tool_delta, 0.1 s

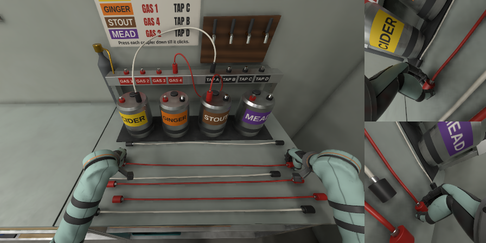R 434 517 262, 26 97 0, 0 0 100, 17, tips 13 23 104, 18 51 106, 4 53 105. L -262 518 270, -26 97 0, 1 0 -100, 17, tips 13 -25 104, 18 -54 105, 3 -55 105. Base. Head 0 32. Camera 532, -1 71 70, 100 2 0

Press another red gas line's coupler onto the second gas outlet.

R500500489499501501485t502517495i499487496m500495498 L499501488502502499485t501485495i499511497m500506498 B500500500
